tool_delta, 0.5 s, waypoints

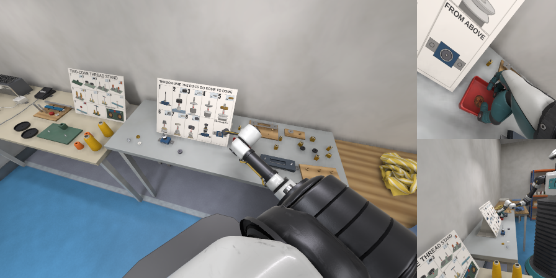R 177 669 520, 0 100 0, 25 0 97, 19, tips 16 22 107, 18 69 108, 7 44 65, -10 42 58, -22 41 53. Base. Head -32 50. Camera 688, 0 77 64, 100 0 0

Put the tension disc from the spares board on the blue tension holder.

R499498491500500498504t500499500i499504500m500500509r500499507l500499505 B500500500
